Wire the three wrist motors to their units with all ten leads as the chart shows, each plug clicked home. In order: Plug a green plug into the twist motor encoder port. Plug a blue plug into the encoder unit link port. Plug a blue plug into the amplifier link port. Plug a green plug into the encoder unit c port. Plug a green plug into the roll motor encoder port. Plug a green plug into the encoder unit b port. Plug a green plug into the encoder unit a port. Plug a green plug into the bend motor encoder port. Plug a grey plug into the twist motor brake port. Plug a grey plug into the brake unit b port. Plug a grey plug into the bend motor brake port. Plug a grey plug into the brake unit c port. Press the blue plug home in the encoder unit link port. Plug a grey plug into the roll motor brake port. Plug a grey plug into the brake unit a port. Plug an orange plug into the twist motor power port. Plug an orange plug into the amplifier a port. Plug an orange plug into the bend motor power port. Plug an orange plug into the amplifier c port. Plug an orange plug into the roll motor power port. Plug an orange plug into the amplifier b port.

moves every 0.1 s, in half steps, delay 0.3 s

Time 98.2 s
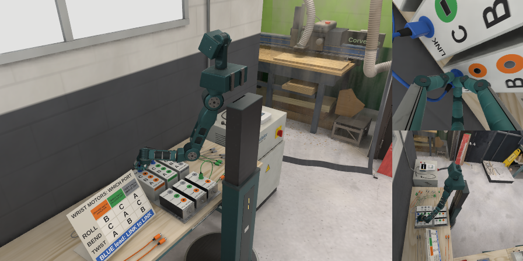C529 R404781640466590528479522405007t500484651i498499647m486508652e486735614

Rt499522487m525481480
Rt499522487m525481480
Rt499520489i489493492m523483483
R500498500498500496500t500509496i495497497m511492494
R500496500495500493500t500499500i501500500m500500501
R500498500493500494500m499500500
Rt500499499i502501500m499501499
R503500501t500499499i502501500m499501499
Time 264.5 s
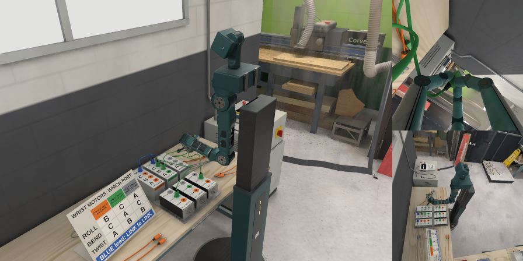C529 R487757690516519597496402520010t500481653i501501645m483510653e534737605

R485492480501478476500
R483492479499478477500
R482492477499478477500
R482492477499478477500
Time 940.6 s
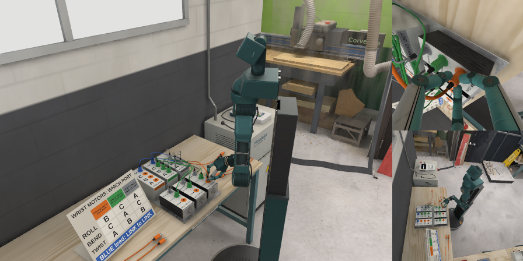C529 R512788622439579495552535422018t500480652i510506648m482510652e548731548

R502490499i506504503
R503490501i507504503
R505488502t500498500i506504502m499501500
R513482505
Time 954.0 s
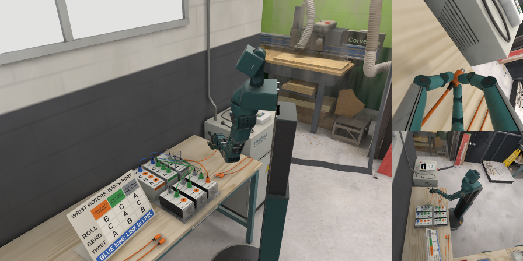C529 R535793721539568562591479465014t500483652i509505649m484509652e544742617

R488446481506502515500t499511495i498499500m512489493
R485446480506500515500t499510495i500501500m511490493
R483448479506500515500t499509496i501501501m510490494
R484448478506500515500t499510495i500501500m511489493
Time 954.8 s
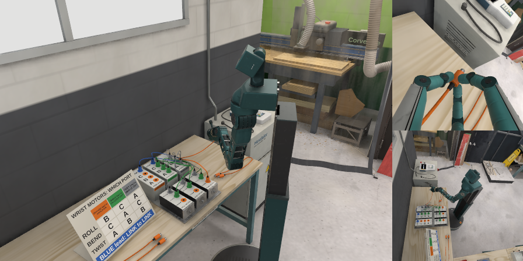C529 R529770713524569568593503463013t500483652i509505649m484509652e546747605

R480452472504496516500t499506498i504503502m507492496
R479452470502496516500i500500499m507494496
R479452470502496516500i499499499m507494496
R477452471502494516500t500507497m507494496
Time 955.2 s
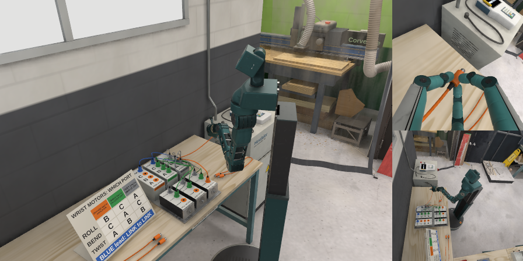C529 R525759707515570570593515465015t500483652i510506650m484509652e547748602

R475454471502494516500m507494496
R472456470501494517500m507494496
R472460468500492515500m507494496
R469460467500490515500m507494496
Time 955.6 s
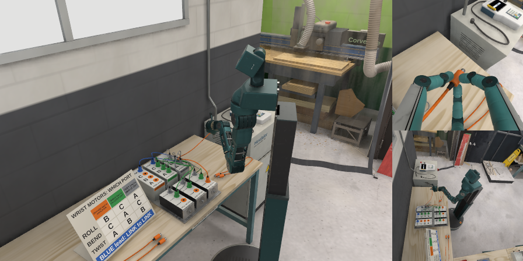C529 R520749701503569572591527470015t500482653i510506649m484509652e547749599

R467462468500490515500m507494496
R467466468498490516500m507494496
R465468469498490516500m507494496
R465468467498488516500m507494496
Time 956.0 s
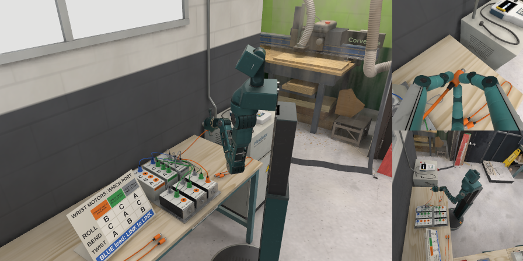C529 R513740694491569572589538475015t500482652i510506649m484509652e547749598

R464470465495488515500m507494496
R462472466495486513500m507494496
R459474465495486513500m507494496
R459478463495486513500m507494496
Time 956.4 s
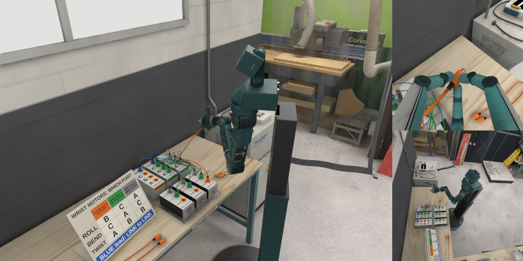C529 R506733687477568569586547481015t500482652i510506649m484509652e547749598

R458480466492484512500m507494496
R458482466491484510500m507494496
R455484465491484510500t499506497i502501501m506493496
R457488464491484510500m506493496
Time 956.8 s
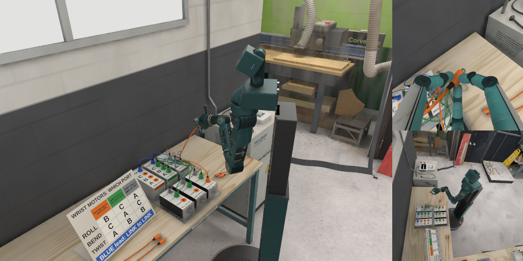C529 R497728679465568564583554488015t500483652i510506649m484509652e546749599

R457490464490484508500m506493496
R459490463490484508500i498499499m507493496
R458490461492484508500t500507497m508493496
R458492461492484506500i499499500m507493496
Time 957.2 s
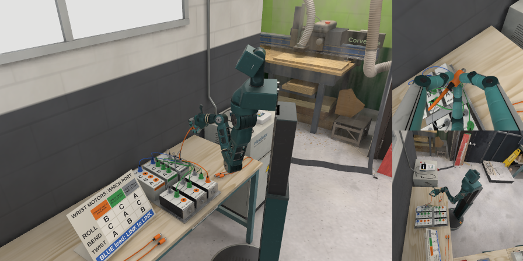C529 R487725671453569554580560493016t500483652i511506650m484509652e544748601

R457494459491482504500m507492496
R457498459489484505500t499508496i498499499m509491495
R459500459491484504500t499507497i501500500m507492496
R461500458490484502500t499507497i499500500m508492496
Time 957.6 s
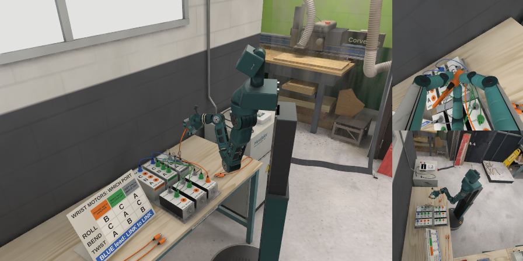C529 R478724663444570544578563499015t500483652i510506649m484509652e542748602

R465500463492486501500t499508496i497499498m510491494
R477500477494492500500t499506497i501500500m507492495
Rt499508497i499499499m509491495
R499500498498498501500t499509496i497498499m510490494
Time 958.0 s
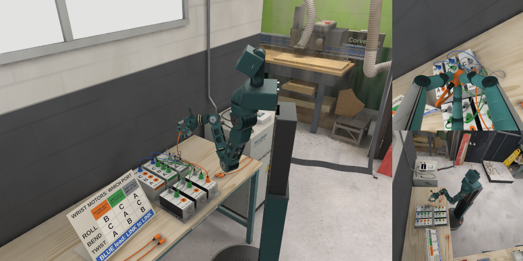C529 R469724653439572532577564503015t500483652i510506649m484509652e539747602

Rt499511495i494497497m512489493
Rt499511495m512489493
Rt499510495i496498498m511489493
Rt499510495i498499499m511489493
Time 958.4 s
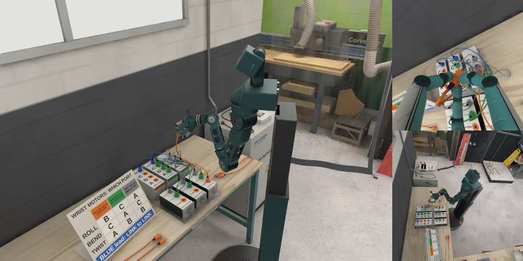C529 R467724651437573529576564504014t500483652i510506649m484509652e538747603

Rt499510495m511489493
R486504488497496499500t499510496m511489493
R469506472493490499500t499510496i499500500m511489493
R458508461490486498500t499510496m511489493
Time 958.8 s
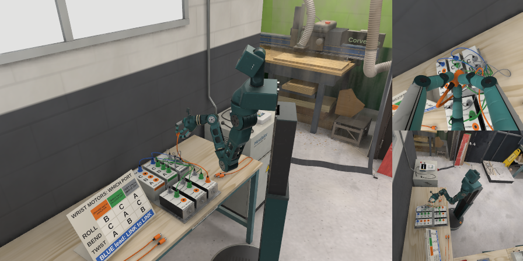C529 R467724651437572529576564504013t500483652i508505648m484509652e538747603

R457510459488484498500t499510495m511489493
R458514461488484496500t499510495m510489493
R459516463487486495500t499509495i501501500m510489493
R459520465486486493500t499509496m510489494
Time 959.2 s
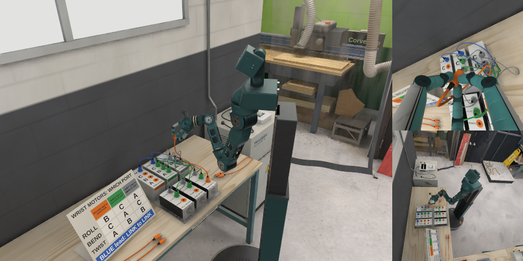C529 R461725645437575520577563506013t500483652i508505648m484509652e536746603

R459524465484486494500t499509495m510489493
R458526466484486494500t499510495i499499500m511488492
R458528467484486492500t499509496i500500501m510489494
R461530469485486489500t499508497i501501501m508491495
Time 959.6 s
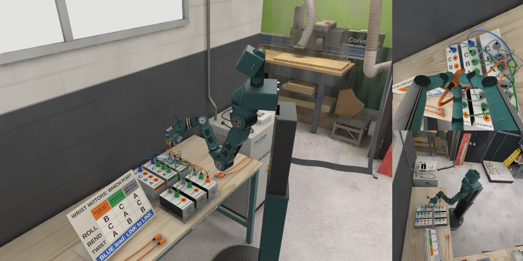C529 R452729637439579506579561509014t500483652i509505648m484509652e531745603

R460532471484486487500t499510496i498499499m510489493
R461536473481486486500t499512495i496498498m512488492
R463538474481488486500t499510496i498499499m510489494
R467540477481488486500t499511495i497499499m511488493
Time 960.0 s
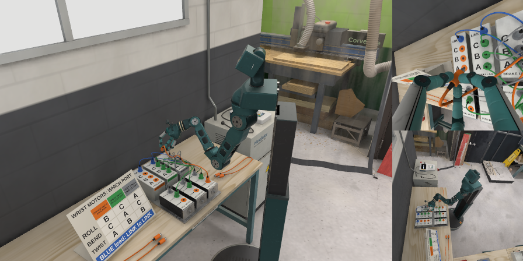C529 R444736629445583491582556510015t500482652i510506649m484509651e526744604

R468540481479488485500t499512494i496498498m512487492
R472542484479492485500t499513494i495497497m513487491
R476544488479494485500t499514493i494497496m514486490
R481544495479496485500i492495495m516491492
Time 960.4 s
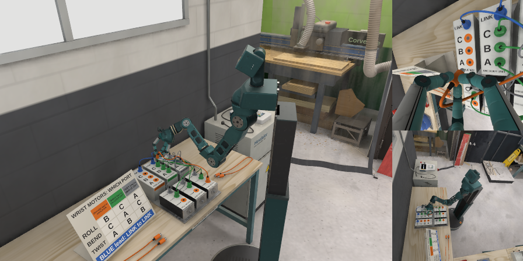C529 R436744624456586474587548511014t500483652i509505649m484509651e521741606

R485544500477498486500t500513494
R490544502477502486500
R495544504477502486500t500512495i495497498m514492493
R499534503483502490500t500511495i496498498m513492493
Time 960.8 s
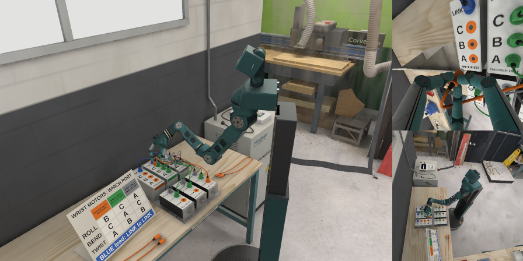C529 R432754621467585458592539508012t500483652i507504647m484509652e515737609

R498522501489502494500t500509496i499500500m510494495
R500512500494502496500t500508496
Rt500508497i501500501m509495496
hold
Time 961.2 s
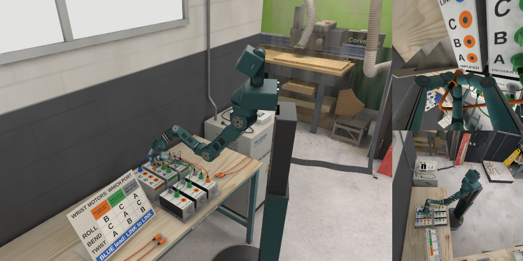C529 R431762621474580446595532502012t500483652i506504648m484509652e513735612

Rt500508497
Rt500507497i501500500m508496496
R499504498502500499500
R499508498504500498500t500506497i501501500m507496497
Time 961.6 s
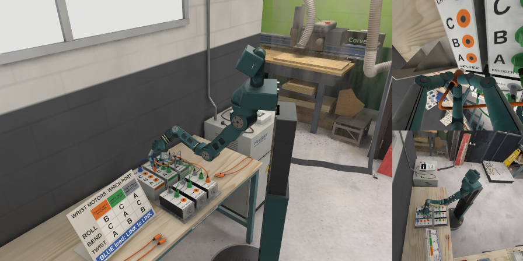C529 R431763621475580445595530501013t500483653i507504648m484509652e513734612

R498510496504498498500t500505498i503501501m505497498
R498510496503498497500t500504498i503502502m504498498
R501510497503498497500t500505498m505498498
R501510497503500497500
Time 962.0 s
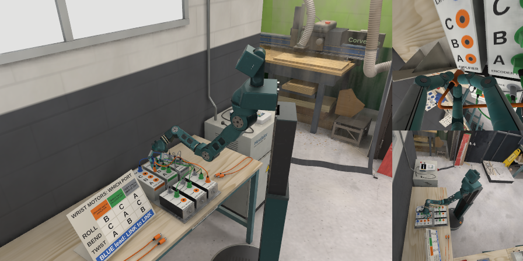C529 R431764621476581446595530501014t500482653i508505648m484509652e513734612

R501512497506500498500
R498512496506498498500
R498512496
R499510498
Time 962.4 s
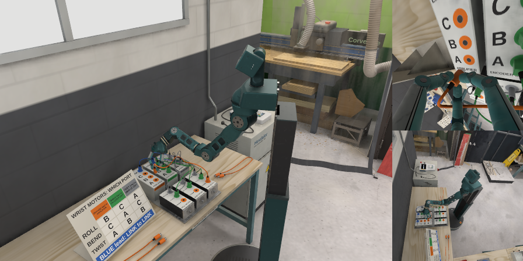C529 R431766621478582448596527503016t500482653i511506650m484509652e512734611

R500512500
R500512500
R500512500
R500510500
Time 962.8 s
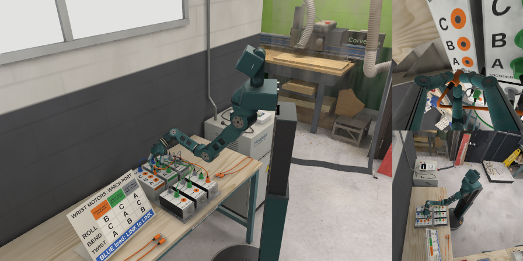C529 R431769620479584449596527504016t500482653i511506650m484509652e512735611

R500510500
R500512500
R502512499
R502510499
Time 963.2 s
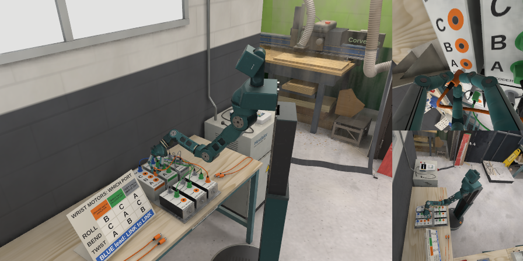C529 R431771620479584449596527505016t500482653i511506650m484509652e512735611

R500508500
R500506500
R500506500
R500508500
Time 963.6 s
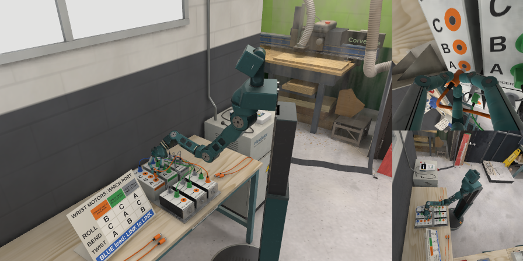C529 R431774620479584449596527504016t500482653i511506650m484509652e512735610

R500506500
hold
hold
R499500498t500506497i499499499m507496497
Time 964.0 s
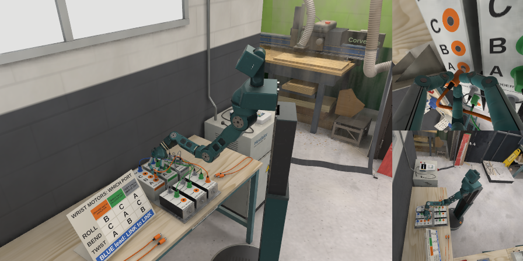C529 R431775620479584449596527504016t500482653i511506650m484509652e512735610

R497500497t500509496i496498497m510495495
R497500497
R498500496
Rt500509496i497499499m511494495
Rt500511495i496498498m513493493
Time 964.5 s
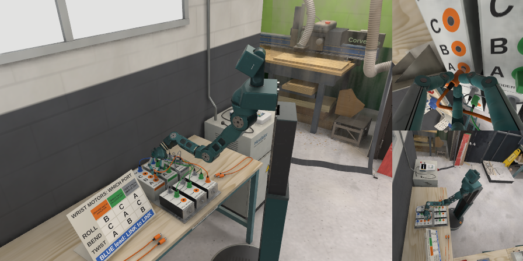C529 R430775620479584449596527504014t500483652i509505649m484509652e512735610

Rt500513494i494497498m516491492
hold
hold
hold
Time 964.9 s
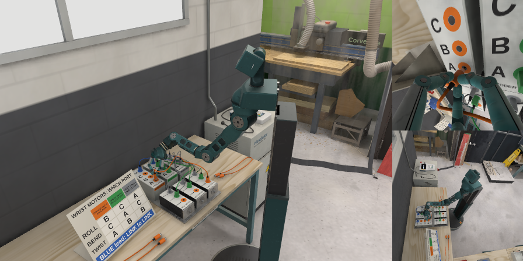C529 R430775619479584449596527504013t500483652i508504648m484509652e512735610

hold
R499500503
R500502504
hold
R501500502
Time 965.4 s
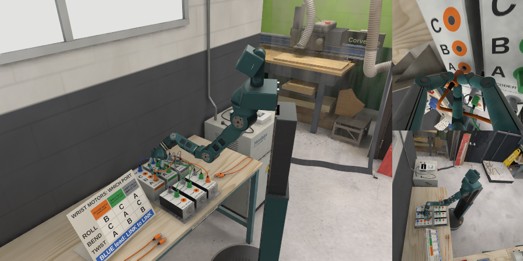C529 R430776619479584449596527504012t500483652i507504648m484509652e512735610

R501500502
R501500502
Ri496498498m515490491
R500502500m515490491
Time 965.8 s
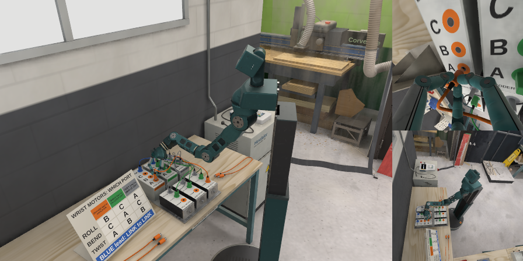C529 R430776620479584449596527504012t500483652i507504648m484509652e512735610

Rm515490491
R500502500m515490491
R500502500m515489491
R500502500m515489491
R500502500i496498498m515489491
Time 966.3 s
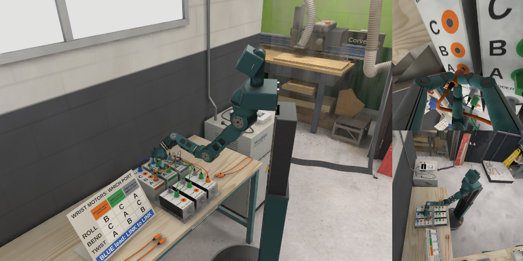C529 R430776620479584449596527504012t500483652i507504649m484509652e512735610

R500504500i496498498m515489491
Ri496498498m515489491
R500502500i496498498m515489491
R500502500t499513494i496498498m514489491
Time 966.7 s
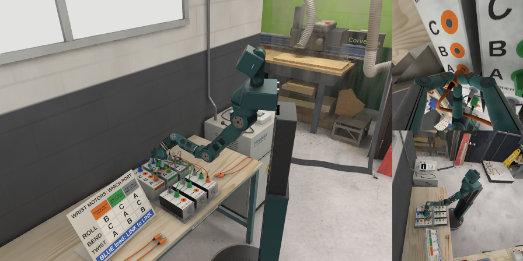C529 R430777620479584449596527504012t500483652i507504649m484509652e512735611

R501504497t499513494i496498498m514489491
Rt499513494i496499498m514488491
R500504500t499513494m514488491
R500504500t499513494m514488491
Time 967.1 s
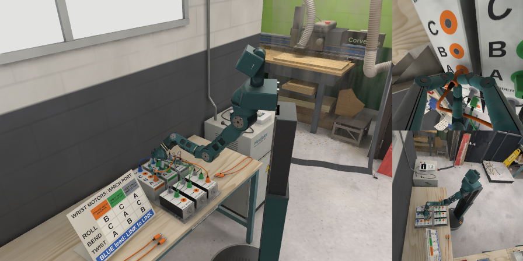C529 R430777620479584449596527504012t500483652i507504648m484509652e512735611

Rt499514493i496498497m515488490
Rt499516492i494497496m517486489
R499504498t499517491i492496495m519485487
R499506498t499518490i491495494m520485486
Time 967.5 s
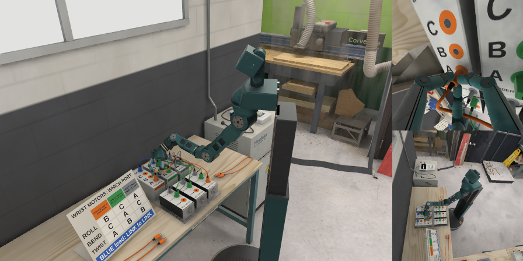C529 R430778620479584449596527504012t500483652i507504648m484509652e512735611

Rt499518491i491496495m520484487
R500500500t499518490m520484486
Rt499518491i491496495m520484486
Rt499518491i491496495m519484487
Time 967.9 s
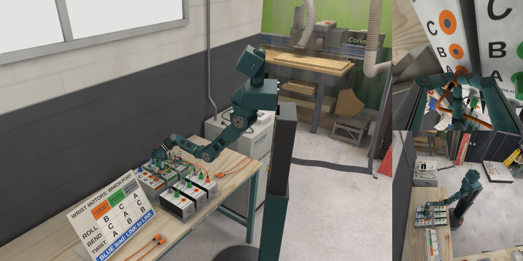C529 R430778620479584449596527504011t500484652i507504648m484509652e512735610

Rt499518491i491496495m520484487
Rt499518490i491496495m520484486
Rt499518490i492496495m520484486
Rt499515492i495498497m517485488
Rt499513494i499500500m514487491
R500502500t499513494i499500500m515487491
